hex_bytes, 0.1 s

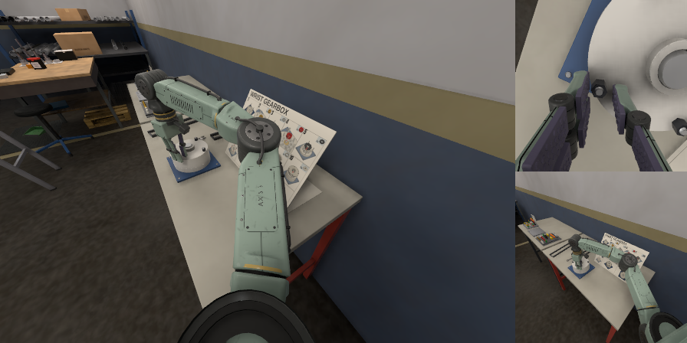R -292 393 531, 0 100 0, 48 0 88, 21. Base. Head -8 42. Camera 489, 0 67 74, 100 0 0

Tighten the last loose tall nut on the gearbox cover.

80D8107F77FF7FE51FD23800800800800800
